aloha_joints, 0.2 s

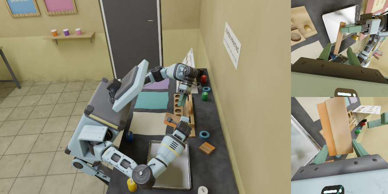R joints 119 37 -68 95 117 -63 -110, 551 -34 204, 1 81 -58, 27 56 79, 75. L joints 141 23 -80 67 -46 94 30, 543 53 290, -27 -56 -79, -33 -71 62, 50. Torso joints 306. Base. Camera 518 -1008 1112, -15 80 -58, 99 12 -9
[2.457, 0.409, -1.401, 1.177, -0.803, 1.644, 0.523, 0.45, 2.071, 0.643, -1.194, 1.652, 2.043, -1.094, -1.922, 0.69, 0.306, 0.000, 0.000, 0.000]

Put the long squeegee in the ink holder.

[2.439, 0.407, -1.405, 1.206, -0.816, 1.611, 0.530, 0.45, 2.070, 0.644, -1.193, 1.651, 2.045, -1.094, -1.922, 0.59, 0.306, 0.000, 0.000, 0.000]
